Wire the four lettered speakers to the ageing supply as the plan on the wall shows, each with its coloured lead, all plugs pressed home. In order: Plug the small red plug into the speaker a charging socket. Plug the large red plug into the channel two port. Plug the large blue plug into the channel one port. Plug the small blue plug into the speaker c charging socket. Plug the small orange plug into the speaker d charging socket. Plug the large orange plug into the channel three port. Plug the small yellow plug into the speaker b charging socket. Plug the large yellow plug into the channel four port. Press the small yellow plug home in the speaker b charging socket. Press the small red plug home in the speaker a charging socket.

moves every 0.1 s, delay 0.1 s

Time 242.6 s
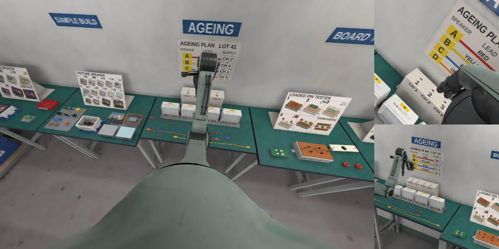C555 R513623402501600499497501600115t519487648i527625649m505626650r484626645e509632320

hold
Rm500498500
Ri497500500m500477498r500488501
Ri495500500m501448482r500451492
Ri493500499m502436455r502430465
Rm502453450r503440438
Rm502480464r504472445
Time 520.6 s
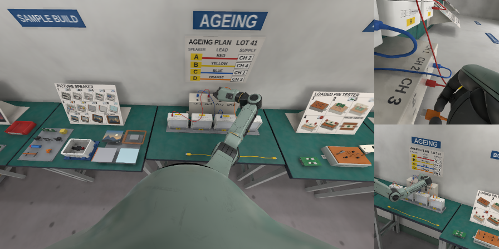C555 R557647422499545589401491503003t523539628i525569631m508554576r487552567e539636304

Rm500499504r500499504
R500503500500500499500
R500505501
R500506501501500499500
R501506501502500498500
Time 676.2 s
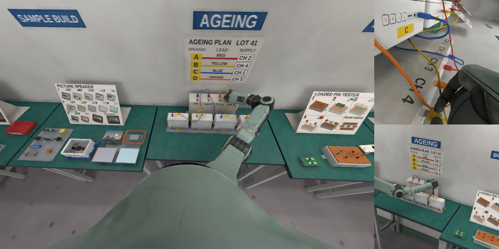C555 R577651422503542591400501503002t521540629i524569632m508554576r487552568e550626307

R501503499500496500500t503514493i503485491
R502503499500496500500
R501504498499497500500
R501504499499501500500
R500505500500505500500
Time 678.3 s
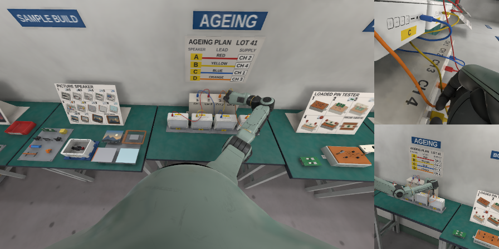C555 R577652421502543590400500502005t522539628i524574631m508553585r487549576e550626307

R499498502500501504500m500500505
R500498502501500504500
R501498502501500504500
R501499502500500503500i500499500
R500500502500500503500
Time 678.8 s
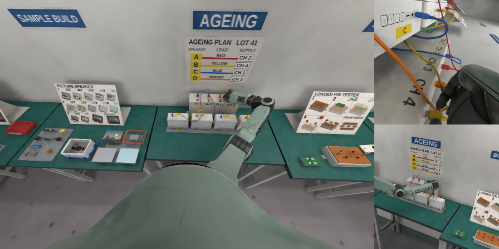C555 R577652422500542591400494503009t522537629i523577631m508552590r487548580e551624307

hold
hold
Ri500499499
hold
hold
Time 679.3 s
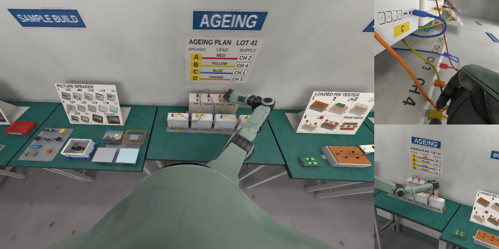C555 R577652423499542591400491503008t522537629i524576630m508552590r487548580e552623308

R500501499i500499500
R500502498
R499503497
R499504497
R500503499
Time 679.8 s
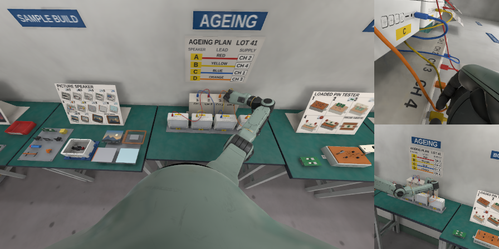C555 R577652422499542591400492503008t522537629i524575630m508552590r487548580e551624307

R500501502i500501500
R500499504
R500497504
R500496503
R499496501
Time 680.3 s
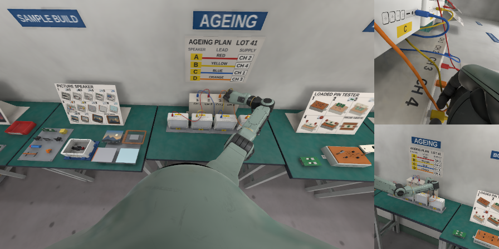C555 R577652423499542591400491503008t522537629i524576630m508552590r487548580e552623308

hold
R500499500
Rt500501500
Ri500499501
hold
R500499499
R499498497
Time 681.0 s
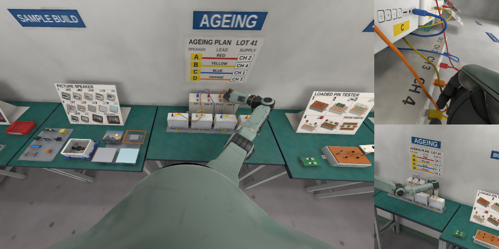C555 R577651423499542591400491503008t522537629i524576631m508552590r487548580e552623308

R499496497
R500493497
R500491500i500500499
R499493502
R499495504
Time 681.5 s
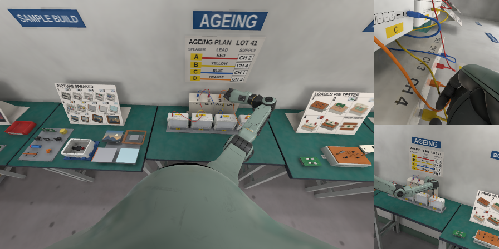C555 R577649422499542591400492503007t522537629i524575631m508552590r487548580e551624307

R500498504
R500499503
hold
hold
hold
Rt500502500i500497500
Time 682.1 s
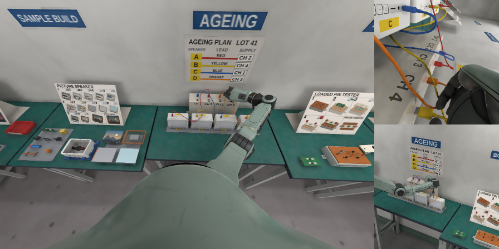C555 R576647424499542591400491503007t522537629i524575630m508552590r487548580e552623308

Rt500504500i500495500
hold
Rt500503500i501495500
Rt500503500i501495500
Rt500503500i501495500
Rt500500499i500495500
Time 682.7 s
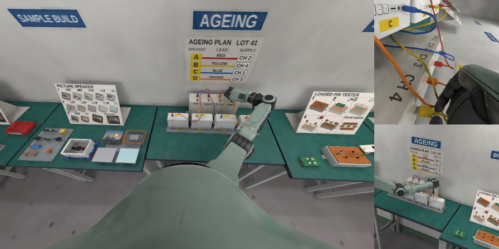C555 R576647424499542591400491503000t522542629i525568631m508552590r487548580e552623308

Rt500503498i500497498m500500499r500500499
R500500500t501510495i501492495m500500497r500500497
Rt502516493i503488493m500499496r500500496
Rt503516492i503487492m500500496
Rt502516492m500500496r500500496
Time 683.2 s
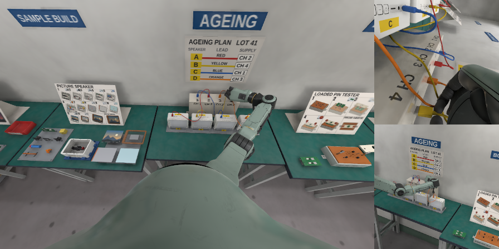C555 R577647424499542591400492503000t522542629i526565630m508552587r487548577e552623308

R500502499i499489494m500500496
Rt502508496i501492497m500500496r500500497
Rt502506497i501494498m500500496r500501497
Rt502509496i501492496m500500496r500501497
Rt502508496i501493496m500500496r500501497
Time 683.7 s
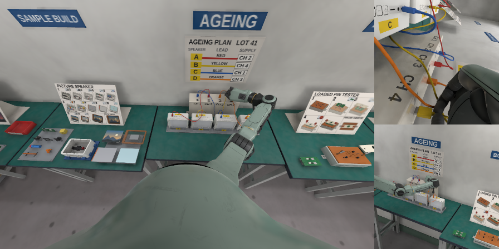C555 R576647423499542591400491503000t521546628i525563629m508552581r487548573e552623308

Rt502509496i501492496r500501497
Rt503511495i502490495m500501498
Rt503512494i502489494r500501498
Rt503514493i502488493m500502499r500502499
Rm500501499
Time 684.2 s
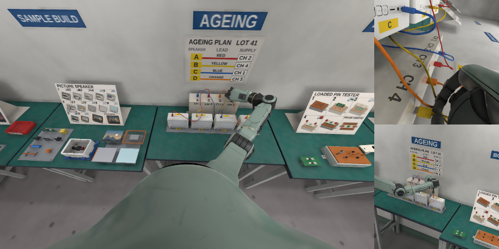C555 R576647424499542591400491503000t522546628i528563630m508553576r487550568e552623308

Ri500487493
R500502500
hold
hold
hold
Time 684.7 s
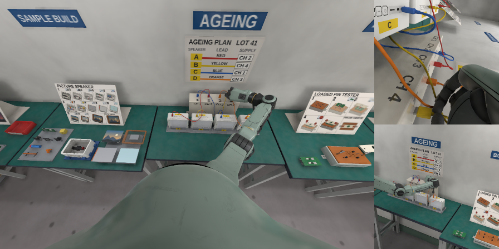C555 R576647423499542591400492503000t521547628i527562630m508554576r487552568e552623308

R501503501t503515492i501486492
R502505501
R502506501i502486491
R502508501t504516491
R502509501
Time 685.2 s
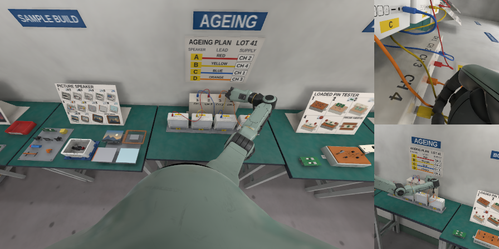C555 R577647424499542591400492503000t521547628i526562630m508554576r487552568e552622309

R501510501
R500511501
R499509501
R499509500
hold
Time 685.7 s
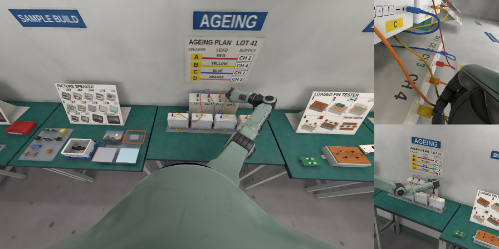C554 R578648424499541591400492503000t520547628i525562630m508554575r487552568e553622309

hold
R500505501t504515492i503486492
R500501501t503506498i501495496m500500502r500499502
R500500501t502492501i498513500m500499505r500497507
Rt502481502i497525501m500498511r500499508
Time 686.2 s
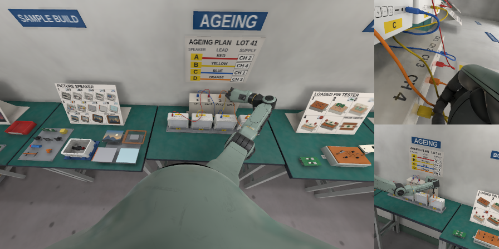C555 R577648424499542591400492503000t521547628i525562630m508554576r487552568e552622309

R500499500t502477501i497524500m500499507r500499507
Rt501482500i498518500m499500508r500499506
R500498500t500493499i499510499
Ri499506500m500500504
R500498497i500502500
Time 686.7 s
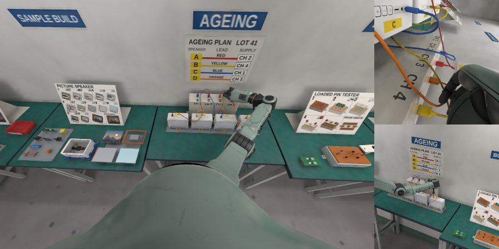C555 R577648424499542591400491503029t523523629i522591630m508552588r487549579e552622309

R499497492i500497501
R499495486
R499493481i500496500
R497490475i500498500
R494487470
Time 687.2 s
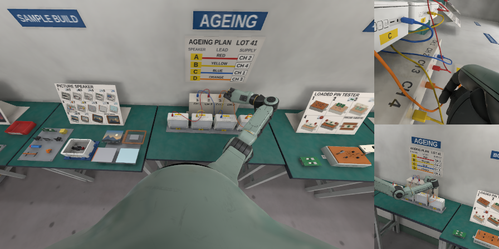C555 R577646418499542591400492503028t522524629i522589630m508552590r487549580e551628304

R491487467498501500500
R489489465497503501500
R487491465496504501500
R485494465495506501500
R484495465494507501500
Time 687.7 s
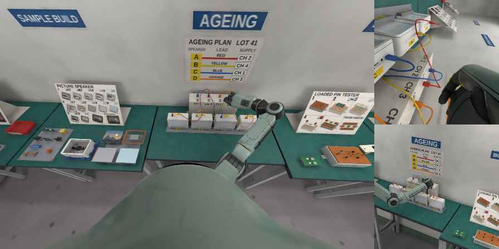C555 R572639399503546589401492508028t522524629i522588630m508552590r487549580e544642292

R482497464492508502500
R479499463490510503500
R477501462489511503500
R476504461489512503500
R477505462489512503500
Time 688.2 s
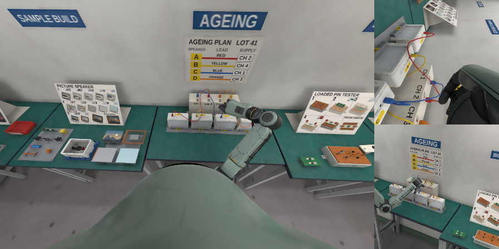C555 R562639378517560578404491528028t522524629i522588630m508552590r487549580e532653279

R480504466490511504500
R484502472492509504500
R491501484495505502500
hold
hold
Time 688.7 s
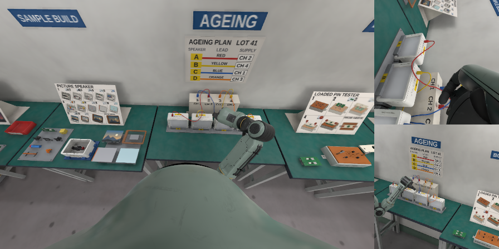C555 R553641361527572564412492546028t522524629i522588630m508552590r487549580e523659271

hold
R488505502503496499500t500502500i500498500
R475511505507493498500t500505500i501495500
R467515508509491497500t500508500i501492500
R463518510511489496500t500510500i501490500
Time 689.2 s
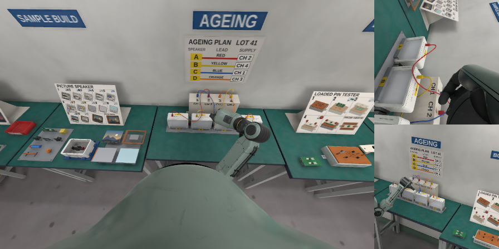C555 R547643362524569569409492541025t522526629i522586630m508552590r487549580e519661268

R460521513513488497500t500500499i500499500
R458522516513488497500t501504498i501495498m500500497r500500498
R461521518512488497500t500497500i500498500m499500500r500500501
R467520520511489497500t500501501i501496501m500500501r500500501
R475520522510490498500t499502501i500498501r500500501
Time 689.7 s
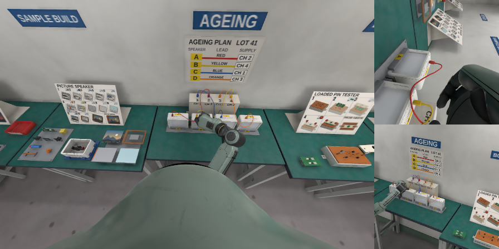C555 R527652370513552584403492521014t523533628i523578629m508552588r487549579e506665258

R481518523508492499500
R488514523506494500500t500504500
R492511521505496500500t501504498i501495498m500500499r500500499
R496508518503497500500t500501500i500499500m499500500r500499500
R499505515i500499500r500499500
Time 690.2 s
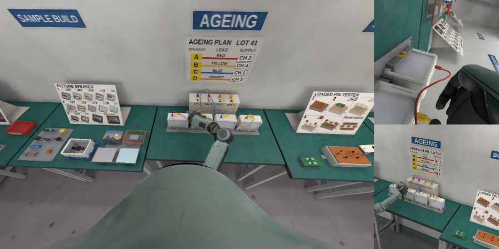C555 R515662384501538593400493504008t522536628i524575630m508552590r487549580e505664261

R500503512t499500501i499503501r500500501
R500502510
R501500507t500501500m501500500
R501500505
hold
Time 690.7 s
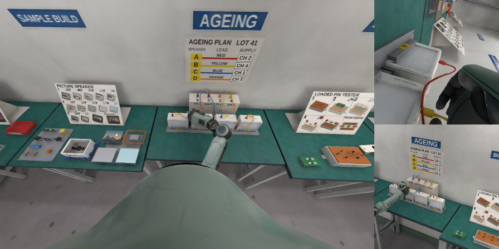C555 R515663390500537593400492503008t522537629i524576631m508552590r487548580e507663265

hold
hold
Rt500503500i500496500
R500499499t500505500i501495500
Rt500504500i501495500
R500498499t500503500i501495500
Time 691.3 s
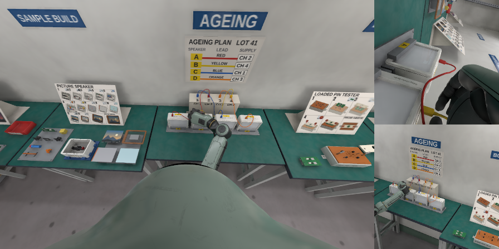C555 R515663391500537593400492503004t522540629i524573631m508552590r487548580e508663266

R500499499i500495500
Rt500502500i500495500
Rt500503500i500495500
Rt500504500i501495500
Rt500500499i500499500
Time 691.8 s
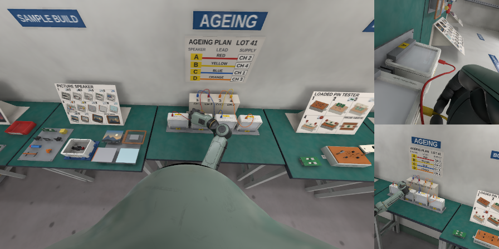C555 R515663390500537593400492503000t522543629i525566631m508552590r487548580e508663266

Rt501506497i501494496m500500498r500500498
Rt501512494i502488493m500499496r500500496
Rt502516492i503485491
Rm500500496r500500496
Rt502516491m500500496r500500497
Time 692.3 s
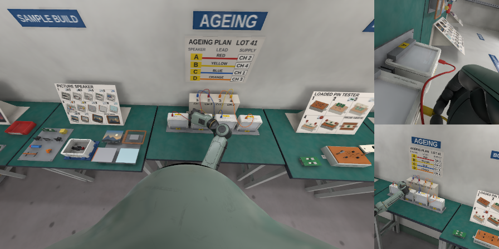C555 R515663391500537593400493503000t522544629i525563630m508552586r487548577e507663266

Rm500500496r500500497
Rm500500496r500500497
Rm500500496r500501497
hold
Rt502517491i502486492m500501497r500501497
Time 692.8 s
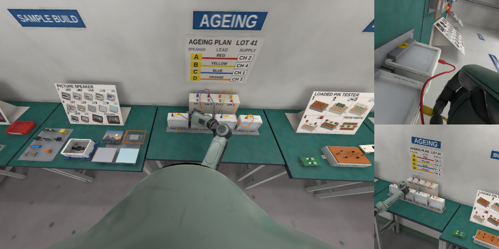C555 R515663391500537593400493503000t522544629i526563630m508552579r487549572e508663266

R499502500
R499504500t502518490i502485491m500501498r500501497
R499506500
R499508500
R500510500i502485490m500501499r500501499
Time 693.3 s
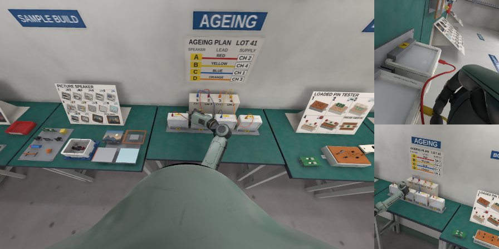C555 R515663391500536593400493503000t522544630i526563631m508553577r487550568e507663266

R500511500
hold
hold
hold
R499510500
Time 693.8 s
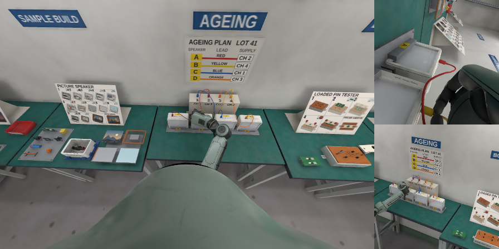C554 R515663391500536593400493503000t521544629i526563631m508554576r487551567e508663266

hold
R499510499
hold
R499509500
hold
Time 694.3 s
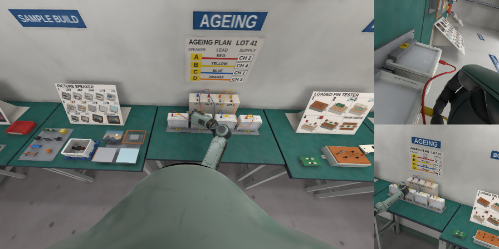C554 R515663391500536593400493503000t521544629i526563631m508554576r487551567e507664266

hold
R499505500t503516491i502487492m500500501r500500501
R499501499t502507495i500497496m500499506r500498505
R499499500t502496499i499508499m500499510r500499506
Rt501492501i498512500m499501509r500497509
R500499500t501491501i498513501m499500504r500498508
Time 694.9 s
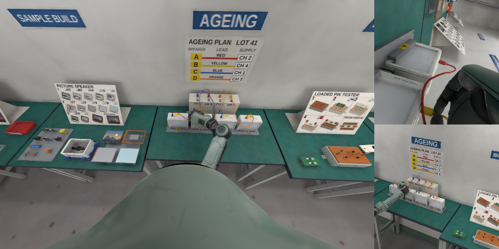C555 R515663390500537593400493503000t522544629i525565629m508553581r487550571e507663265

R501498499t500495500i499507501m500500503r500499506
Rt500499499i500502500m500500502
Ri500499500m500500502
R500499496m500500502
R499498492
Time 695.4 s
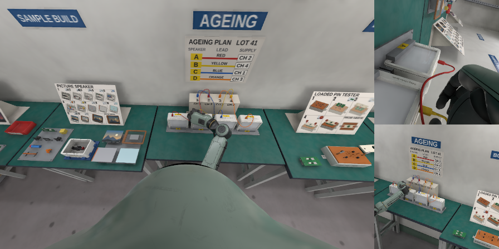C555 R515663390500537593400492503009t522537629i524577630m508553587r487548580e507663265

R499498489m500499502
R500497488
R500497487
R499497487
hold
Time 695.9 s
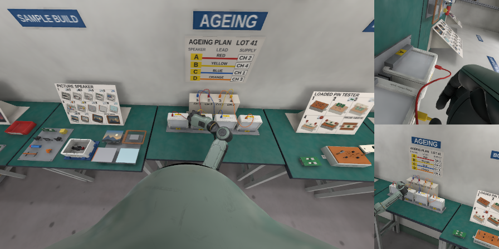C555 R515661385500537593400493503008t522537629i524576630m508552590r487548580e506664261

R500499498
hold
hold
R491498495
R482495490
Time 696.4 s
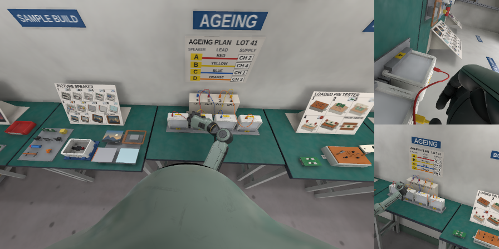C555 R514661382500537593400492503008t522537629i524576630m508552590r487548580e505665260

R474495489
R468496490
R461498492
R456499494
R455500499
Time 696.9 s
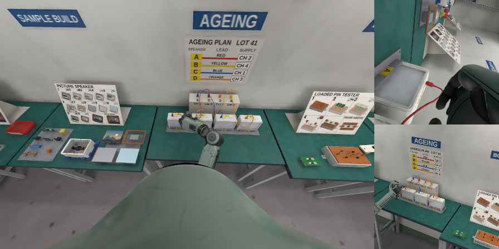C555 R499659377500537593400493503008t522537629i524576630m508552590r487548580e499666251

R457502505
R462504510
R468506514
R477506517
R486507518
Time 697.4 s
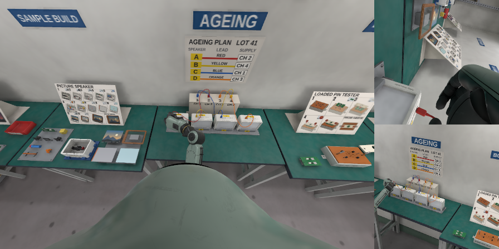C555 R477660381500537593400493503008t522537629i524576630m508552590r487548580e497666249

R492506517
R496505516
R499503513
R501502510
R501500507
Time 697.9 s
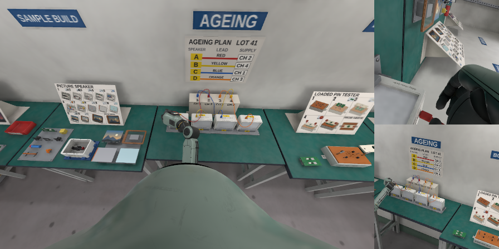C555 R472663389500537593400493503008t522537629i524576630m508552590r487548580e498665256

R501500505
hold
hold
hold
R500499500t500503500i501497500
R500498501t500504500i501495500
